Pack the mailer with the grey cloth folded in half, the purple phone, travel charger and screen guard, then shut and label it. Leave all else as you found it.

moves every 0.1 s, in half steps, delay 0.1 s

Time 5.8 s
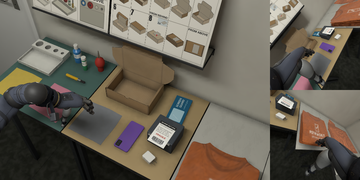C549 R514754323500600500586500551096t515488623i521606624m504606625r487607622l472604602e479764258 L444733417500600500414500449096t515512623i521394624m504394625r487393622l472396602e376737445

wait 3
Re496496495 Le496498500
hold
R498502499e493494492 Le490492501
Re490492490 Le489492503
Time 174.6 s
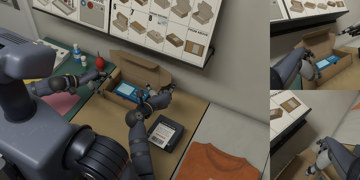C549 R526739461504521598600500496071t515488623i515605624m506543574r490540566l479539559e508751339 L465757479567574505446553435040t515491624i515415625m507457575r490460566l479461560e343736435

L494486510488478481500i500496500
L494486510486480480500t500504500i500496500
L494486510486480480500t500504500i500496500
L494488510488480481500i500497500
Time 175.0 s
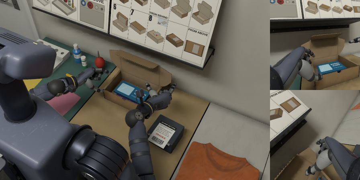C549 R526739461504521598600500496071t515488623i515605624m506543574r490540566l479539559e508751339 L463754481576564509466552422047t515496624i515410625m507457575r490460566l479461560e347744422

L495488509488478481500t500504500i500496500
L495486509486478480500
L496486511485480482500t500504500i500497500
L496486511487480483500e544520452
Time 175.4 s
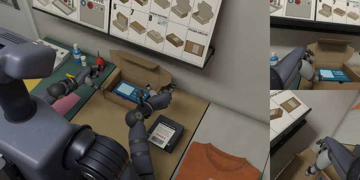C549 R526739461504521598600500496071t515488623i515605624m506543574r490540566l479539559e508751339 L462750484583553516487547413054t515500624i515406625m507457575r490460566l479461560e355751409

L496486511486478480500t500503500i500497500e552518447
L496486511486478480500
L497486512488480481500t500503500i500497500
L497488512488480481500
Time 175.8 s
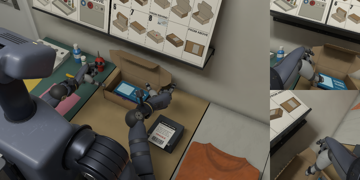C549 R526739461504521598600500496071t515488623i515605624m506543574r490540566l479539559e508751339 L461747487587543524507537408060t515504624i515402625m507457575r490460566l479461560e366755398

L496488514486478480500t500503500i500497500
L496488514486478480500e568500458
L497488512487480483500e553498473
L498492508492488491500e513500498
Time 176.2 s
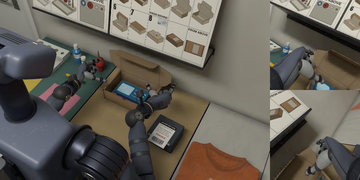C549 R526739461504521598600500496071t515488623i515605624m506543574r490540566l479539559e508751339 L461744490588533534527525407065t515508624i515399625m507457575r490460566l479461560e380756388

L501496503498496496500e475502523
Le457502535
Le452500539
Le449498544
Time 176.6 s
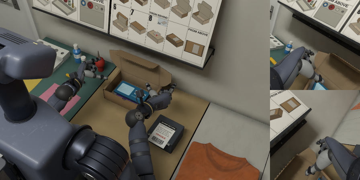C549 R526739461504521598600500496071t515488623i515605624m506543574r490540566l479539559e508751339 L461742491587530538533520408065t515508624i515400626m507457575r490460566l479461560e378756391

Le449494549
L500500500e448490553
Le447486560
L498498503496496495500t500502500i500497499e472490541
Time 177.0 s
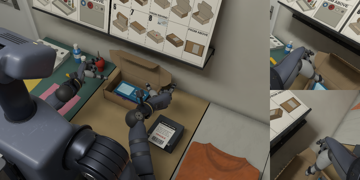C549 R526739461504521598600500496071t515488623i515605624m506543574r490540566l479539559e508751339 L461743491587530538533520408065t515508624i515400626m507457575r490460566l479461560e367755401

L497492510491486488500e507500511
L497488512487482483500t500503499i500495498e530508492
L498488515488480481500e538510490
L498490515488482484500t500502499e533506496
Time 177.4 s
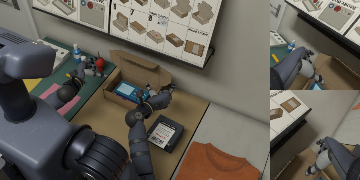C549 R526739461504521598600500496071t515488623i515605624m506543574r490540566l479539559e508751339 L460741493586526543542512410067t515510624i515399625m507457575r490460566l479461560e366754406

L498492511489486487500e522502501
L499494506493490492500e512500503
hold
hold
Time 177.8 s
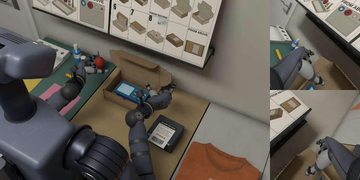C549 R526739461504521598600500496071t515488623i515605624m506543574r490540566l479539559e508751339 L459739496583521551552501415069t515512623i515399625m507457575r490460566l479461560e371755405

hold
hold
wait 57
Li500496499
hold
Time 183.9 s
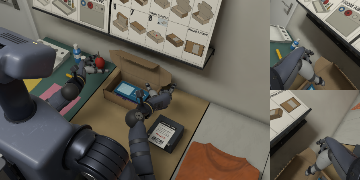C549 R526739461504521598600500496071t515488623i515605624m506543574r490540566l479539559e508751339 L460739496583521552553501415069t515512623i515398625m507457575r490460566l479461560e371755405

hold
hold
hold
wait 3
R500504507 L506504506e503500511
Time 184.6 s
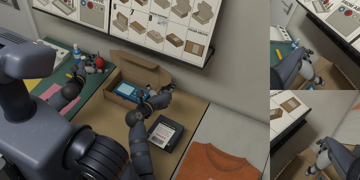C549 R526739461504521598600500496071t515488623i515605624m506543574r490540566l479539559e508751339 L460739496583521552553501415071t515512623i515395624m507457575r490460566l479461560e371755405

R500508516500502500500 L515508513e508500523
R499512525 L525512521500498500500e513498533
R499516530500502500500 L529514526e515494541
R501516531500504500500 L529514526498498499500e514492543
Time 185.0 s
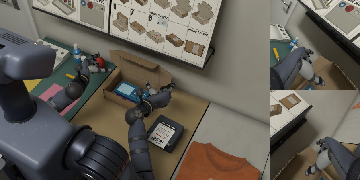C549 R526741465505521598600500495071t515488623i515605624m506543574r490540566l479539559e506752342 L464741500583521552553501415071t515512623i515395624m507457575r490460566l479461560e373755410

R502512529 L527512525498496499500e522494534
R503510527500502500500 L526510522
R505510528500502500500 L526510519
R503508527 L524508518
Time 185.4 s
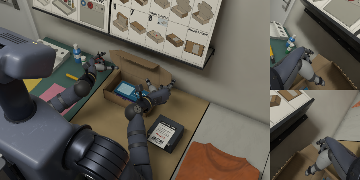C549 R527744472507521598600500493071t515488623i515605624m506543574r490540566l479539559e504752349 L470743505582521554555500416071t515512623i515395624m507457575r490460566l479461560e378754417

R502504524 L521504519
R502504524 L521504516
R504504525e511492525 L520504514
R505502519e519490520 L515502511
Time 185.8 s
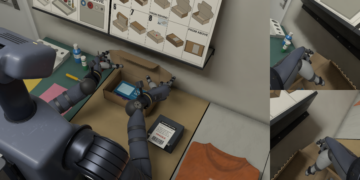C549 R527745478507521598600500493071t515488623i515605624m506543574r490540566l479539559e503751354 L475745509582521554555500416071t515512623i515395624m507457575r490460566l479461560e384753419

R503502511e518492513 L510500506
R501500505e510496506
Re502498504
L498500499
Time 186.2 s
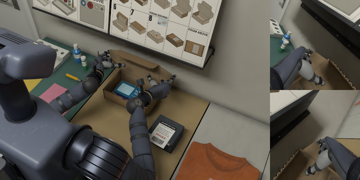C549 R528745480507521598600500493071t515488623i515605624m506543574r490540566l479539559e507750357 L477745510582521554555500416071t515512623i515395624m507457575r490460566l479461560e386753421

R498500499
hold
hold
hold
hold
R500500500
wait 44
R497500501 L504500498
R495500501 L505500496
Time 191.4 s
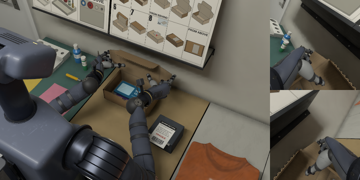C549 R528745480507521598600500493071t515488623i515605624m506543574r490540566l479539559e507750357 L476745510582521554555500416071t515512623i515395624m507457575r490460566l479461560e386753421

R490500501i500501500 L505500491
R488500500 L506500490
R488500497 L504500489
R487502495i500497501 L501500487i501504502
